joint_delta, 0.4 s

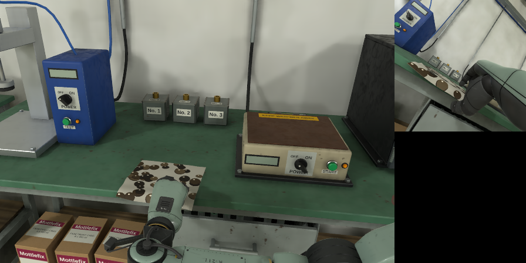R joints -91 47 46 -87 -93 89, 325 678 861, 77 -1 -64, 64 -5 77, 31, tips 19 21 149, 20 91 150, 8 52 89, -13 48 80. Torso joints 464. Camera -335 522 1385, 90 12 -43, 14 -99 1

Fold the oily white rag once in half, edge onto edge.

R508498501500508500499t500501499i500501500m500500500r500500500
